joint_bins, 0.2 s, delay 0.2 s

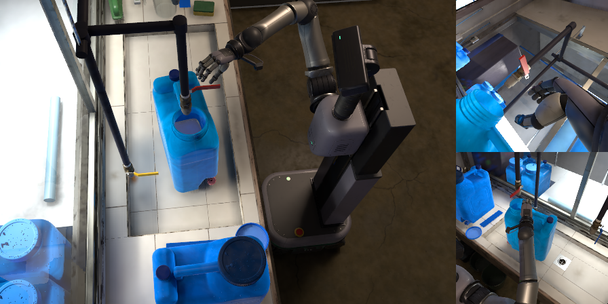R joints 169 52 43 108 -72 -13 29, 507 -74 423, 63 47 -61, 52 33 79, 44, tips 12 11 105, 17 68 105, 3 68 105, -11 68 102. Torso joints 681. Camera 596 772 1566, -9 -45 -89, -99 12 4

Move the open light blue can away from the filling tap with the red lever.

118 125 140 138 86 91 171 139 128 128 128 128 128 128 128 128 128 128 128 128 128
